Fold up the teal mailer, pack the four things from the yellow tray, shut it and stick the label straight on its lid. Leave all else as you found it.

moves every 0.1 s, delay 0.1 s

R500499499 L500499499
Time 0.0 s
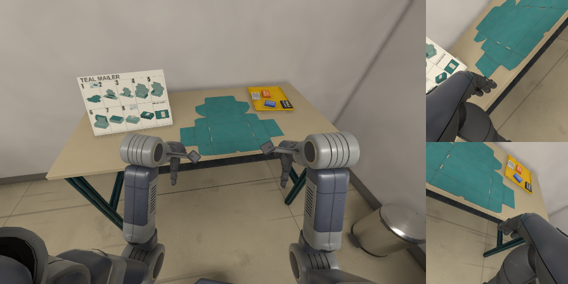C545 R553612332500600500514500599096t515488623i521606624m504606625r487607622l472604602e560628271 L470620339500600500486500401096t515512623i521394624m504394625r487393622l472396602e454633274 E508545

R500498499 L500498499
R500494499e500494500 L500494499e500494500
R500491499e500491499 L500491499e500491499
Le500494499
hold
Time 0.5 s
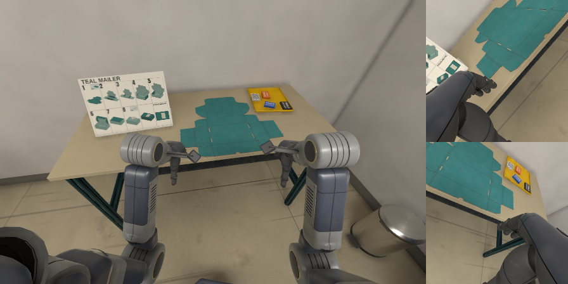C545 R553612332500600500514500599096t515488623i521606624m504606625r487607622l472604602e560628271 L470620339500600500486500401096t515512623i521394624m504394625r487393622l472396602e454634274 E508545

R500499499
hold
hold
hold
L500498499
L502496501502502500500
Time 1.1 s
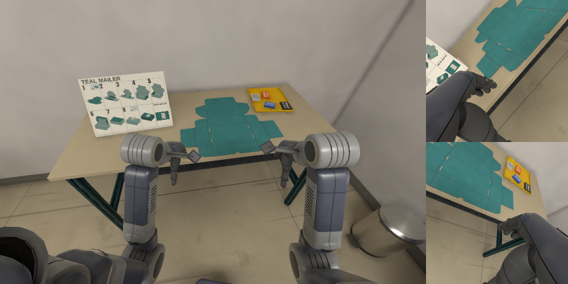C545 R553612332500600500514500599096t515488623i521606624m504606625r487607622l472604602e560628271 L470620339500600500486500401096t515512623i521394624m504394625r487393622l472396602e454633274 E508545

L505492504504505500500e496498505
L508488507506508499500e493497509
L511485510508511499500e491496511
L514481512509513500500e488494514
L515478512511515501500e485493515
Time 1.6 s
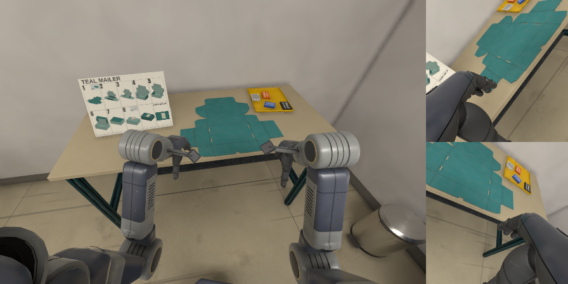C545 R553612332500600500514500599096t515488623i521606624m504606625r487607622l472604602e560628271 L474615343501600508474508404096t515512623i521394624m504394625r487393622l472396602e451632277 E508545

L516478510512517501500e481492515
L517478508512519502500e477491516
L517480506511520503500e472489516
L516484502510520504500e468487513
L514490498509521505500e464486509
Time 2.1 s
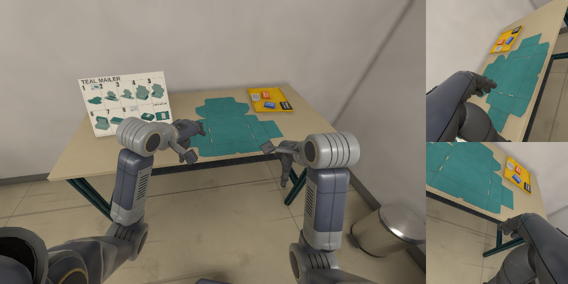C545 R553612332500600500514500599096t515488623i521606624m504606625r487607622l472604602e560628271 L483604349503596529443525422096t515512623i521394624m504394625r487393622l472396602e440627287 E508545

L511497495507521505500e461485506
L507505491504520505500e459484502
L503512488501518505500e458483497
L498517486498516504500e458481493
L494522483495514504500e459480489
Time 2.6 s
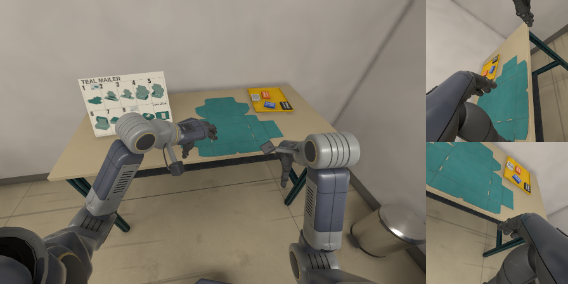C545 R553612332500600500514500599096t515488623i521606624m504606625r487607622l472604602e560628271 L489604347506593537416525452096t515512623i521394624m504394625r487393622l472396602e418618289 E508545

L490525482492512503500e462480486
L487526481490509501500e465481482
L485525480490506500500e469482480
L485524481490504499500e473483480
L485521482490502499500e477484482
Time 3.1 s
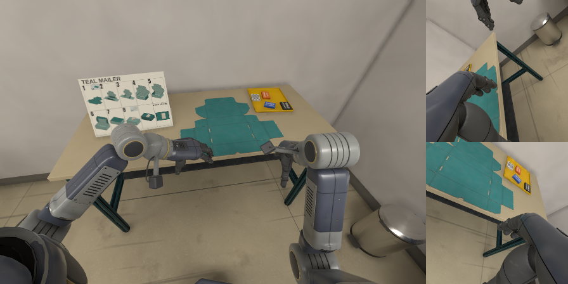C545 R553612332500600500514500599096t515488623i521606624m504606625r487607622l472604602e560628271 L482620335509598519406515468096t515512623i521394624m504394625r487393622l472396602e395606278 E508545

L486517484491501499500e482486484
L489514486492500499500e487489486
L492510489494499499500e490492489
L495506492496499499500e494494494
L498503496e497497497
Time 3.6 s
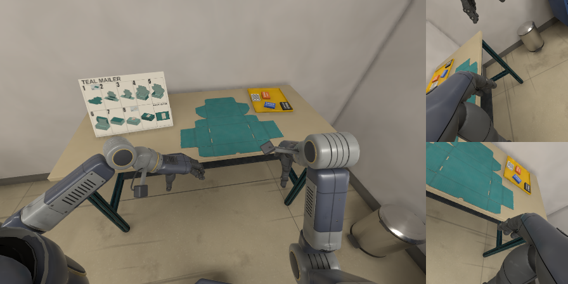C545 R553612332500600500514500599096t515488623i521606624m504606625r487607622l472604602e560628271 L476628328511599506406512467096t515512623i521394624m504394625r487393622l472396602e388601271 E508545

hold
hold
L500499499
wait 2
R500498500501498500500
R499495503503495499500e506499502
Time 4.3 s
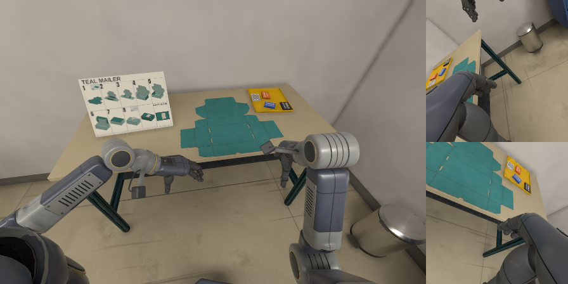C545 R553612332500600500514500599096t515488623i521606624m504606625r487607622l472604602e560628271 L475629327511599504407512466096t515512623i521394624m504394625r487393622l472396602e387600270 E508545

R498492506505492497500e511497504
R496489509506489496500e514495505
R495487510507486496500e518494504
R494486510508484495500e523493503
R493487509508482494500e528492502
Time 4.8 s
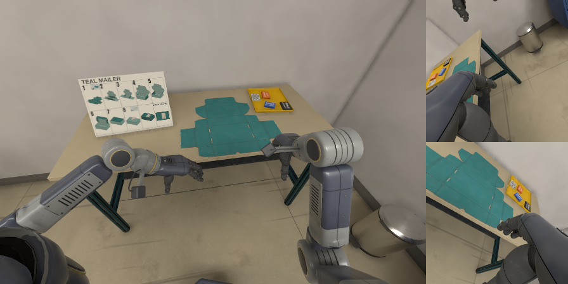C545 R551607337505599510496491599096t515488623i521606624m504606625r487607622l472604602e566626272 L475628327511599504407512466096t515512623i521394624m504394625r487393622l472396602e387600270 E508545

R493489507508479493500e531490499
R493493504507478492500e534489496
R492498501505478493500e537488492
R493504496503478494500e538486488
R495510492501479495500e539486483
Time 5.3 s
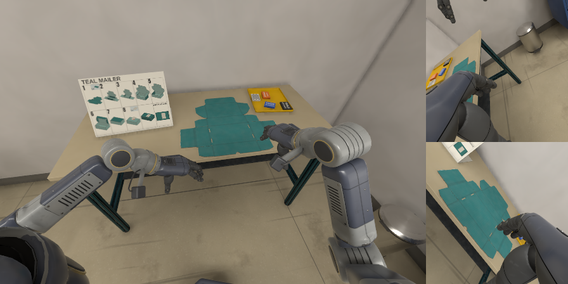C545 R547603341512596527452482586096t515488623i521606624m504606625r487607622l472604602e589618270 L475628327511599504407512466096t515512623i521394624m504394625r487393622l472396602e387600270 E508545

R497516487499480496500e538485479
R499520483497482498500e536484475
R502523480495484500500e533483472
R504524477493487503500e530483471
R505524476492490505500e526484470
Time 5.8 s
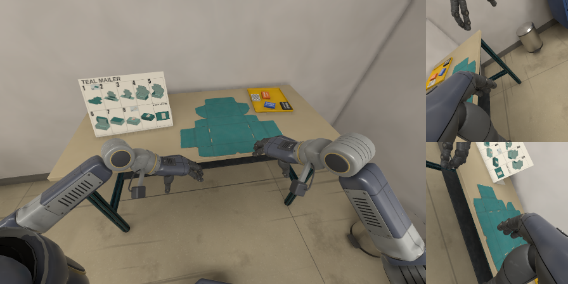C545 R545613334509596527426488566096t515488623i521606624m504606625r487607622l472604602e605611259 L475629327511599504407512466096t515512623i521394624m504394625r487393622l472396602e387600270 E508545

R506523476492493505500e521485471
R507520476492495506500e517486472
R506517478493497506500e513487474
R505514482494499506500e510489479
R504510486495500505500e507492484
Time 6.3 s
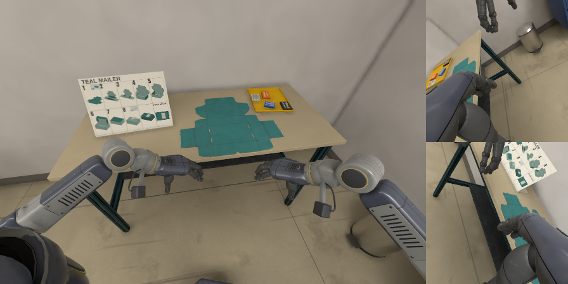C545 R548625321496599513419489558096t515488623i521606624m504606625r487607622l472604602e616603243 L475628327511599504407512466096t515512623i521394624m504394625r487393622l472396602e387600270 E508545

R503507490496500503500e504495490
R502503494498500502500e502496494
R501501497 L500500499
R500500498
hold
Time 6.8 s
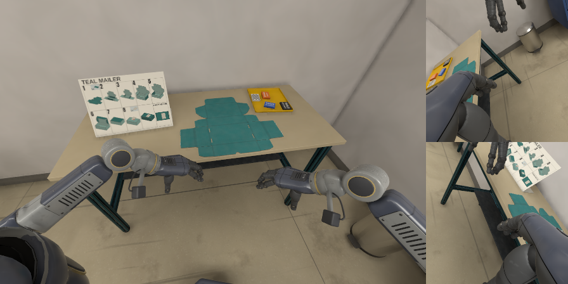C545 R549629316490599507420488559096t515488623i521606624m504606625r487607622l472604602e618600237 L475629327511599504407512466096t515512623i521394624m504394625r487393622l472396602e387600270 E508545

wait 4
R500499498
hold
hold
hold
B502499501
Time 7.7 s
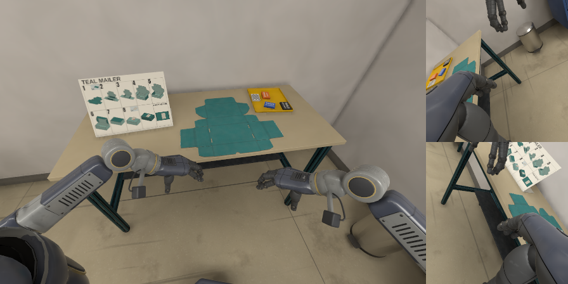C545 R549628316490599507420488559096t515488623i521606624m504606625r487607622l472604602e618600237 L475629327511599504407512466096t515512623i521394624m504394625r487393622l472396602e387600270 E508545

B507497503
R500500500 B514494506
B522491510
B530488513
B537485516
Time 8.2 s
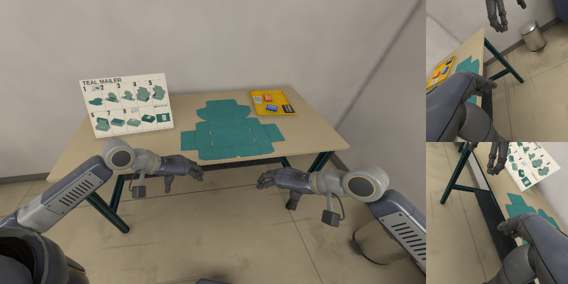C545 R549628317490599507420488559096t515488623i521606624m504606625r487607622l472604602e617600236 L475628328511599504407512466096t515512623i521394624m504394625r487393622l472396602e387600271 E508545

B542483518
B547481521
B551479523
B554478524
B557477525
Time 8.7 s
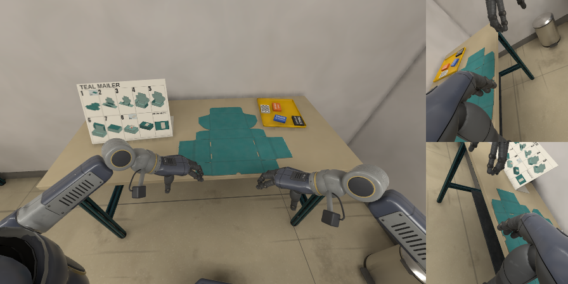C545 R549628317490599507420488559096t515488623i521606624m504606625r487607622l472604602e616600234 L475629328511599504407512466096t515512623i521394624m504394625r487393622l472396602e386600269 E508545

B559477526
B559477526
B558477525
B557477525
B554478524
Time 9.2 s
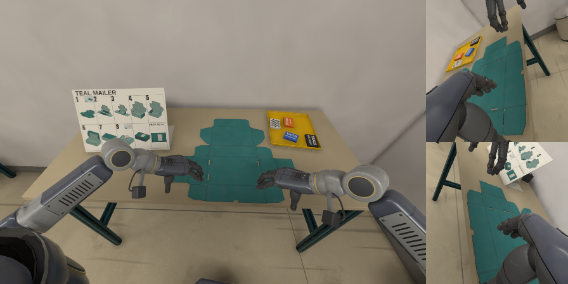C545 R549628316490599507420488559096t515488623i521606624m504606625r487607622l472604602e616600233 L475629327511599504407512466096t515512623i521394624m504394625r487393622l472396602e386600268 E508545

B550480522
B545482520
B540484518
B534486515
B528488512
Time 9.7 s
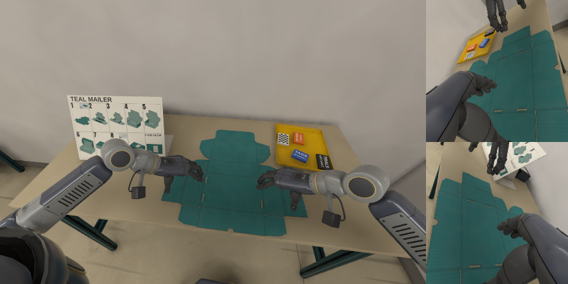C545 R549628316490599507420488559096t515488623i521606624m504606625r487607622l472604602e616600234 L475629327511599504407512466096t515512623i521394624m504394625r487393622l472396602e386600268 E508545

B520491509
B513495506
hold
hold
hold
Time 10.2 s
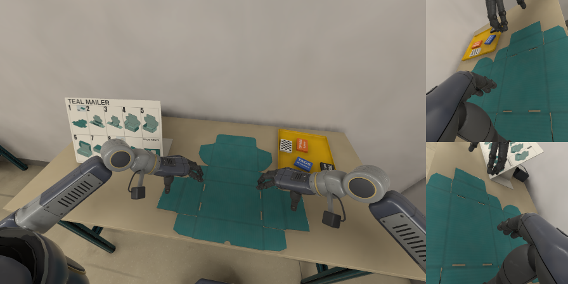C545 R549628315490599507420488559096t515488623i521606624m504606625r487607622l472604602e617600236 L475628327511599504407512466096t515512623i521394624m504394625r487393622l472396602e387600269 E508545

hold
hold
hold
hold
hold
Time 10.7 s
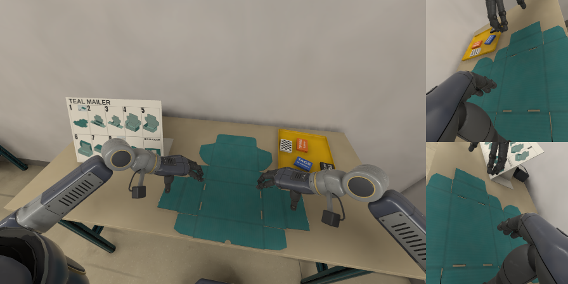C545 R549629316490599507420488559096t515488623i521606624m504606625r487607622l472604602e618600237 L475629327511599504407512466096t515512623i521394624m504394625r487393622l472396602e387600270 E508545

hold
E495504
E481517
E467529
E467529
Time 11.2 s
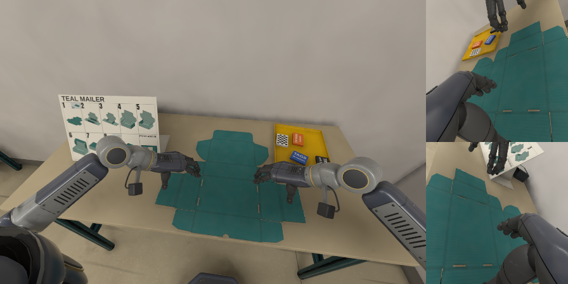C549 R543627320490599506416488553096t515488623i521606624m504606625r487607622l472604602e617599245 L469627326511599505409512460096t515512623i521394624m504394625r487393622l472396602e385599264 E504548

hold
hold
hold
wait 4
Lm500501500
Li498500500m500515500r500508501l500501501
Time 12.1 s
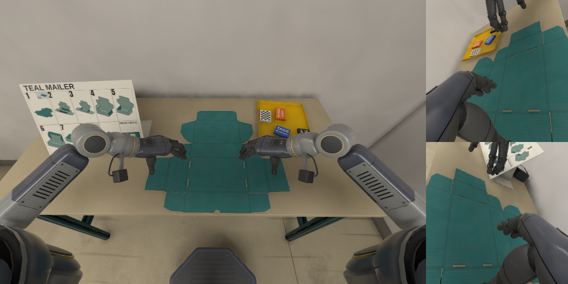C552 R537626324489599506413488547096t515488623i521606624m504606625r487607622l472604602e616598255 L462626324511599506412512453096t515512623i521394624m504394625r487393622l472396602e383598256 E500552

Li496500500m500547485r500538496l502520507
Li495500500m501555465r502563471l505552498
Lm502541453r502553450l507562471
Li498500500m502517465r502525452l505540452
Lr501504474l502513464
